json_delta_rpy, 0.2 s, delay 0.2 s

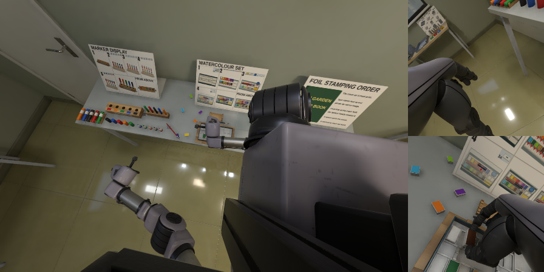R 213 -388 50, 15 11 -98, -5 -99 -12, 13, tips 14 27 124, 22 66 125, 5 45 63, -12 42 56, -28 40 51. L 622 -24 60, 0 0 -100, -100 0 0, 96, tips 15 12 123, 26 -105 124, 5 -106 125, -16 -106 122, -40 -102 103. Base. Camera 170 -51 888, 6 -31 -95, -98 -19 0

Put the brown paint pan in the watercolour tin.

{"right": {"position": {"x": -20.1, "y": 16.5, "z": -5.9}, "rotation": {"roll": 0.6, "pitch": -0.9, "yaw": -2.6}, "grip": 0.00}}
